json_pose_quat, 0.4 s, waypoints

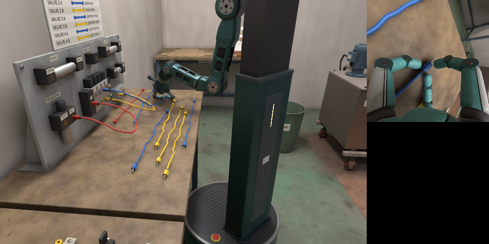R 492 61 811, 44 -50 -75, -41 -85 33, 30, tips 0 -23 136, 19 11 137, -21 12 136. Base. Camera -690 864 1290, 71 -56 -42, -62 -78 -2
{"arm": {"position": [0.492, 0.061, 0.811], "rotation": [0.223, 0.923, -0.154, 0.273], "gripper": 0.030, "thumb": [0.000, -0.023, 0.136], "index": [0.019, 0.011, 0.137], "middle": [-0.021, 0.012, 0.136]}, "base": [0.000, 0.000, 0.000]}

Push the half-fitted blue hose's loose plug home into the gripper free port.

{"arm": {"position": [0.492, 0.061, 0.808], "rotation": [0.225, 0.923, -0.154, 0.273], "gripper": 0.028, "thumb": [0.000, -0.025, 0.137], "index": [0.015, 0.008, 0.139], "middle": [-0.021, 0.012, 0.137]}, "base": [0.000, 0.000, 0.001]}
